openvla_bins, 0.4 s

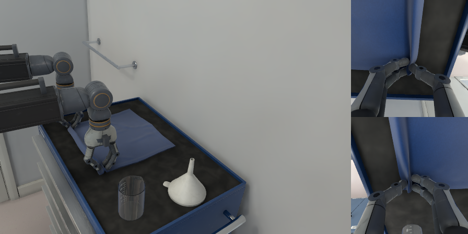R -231 151 867, -9 86 50, 81 -23 55, 8, tips 0 -13 145, 12 12 146, -12 12 146. L -404 29 1049, -10 86 50, -80 23 -55, 0, tips 0 7 141, 12 -9 144, -12 -9 144. Camera 603, 10 -86 -50

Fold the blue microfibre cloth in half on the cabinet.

131 127 130 128 128 128 1 128 130 128 128 124 128 128 124 128 131 127 130 128 128 128 0 128 127 128 128 129 128 128 129 128
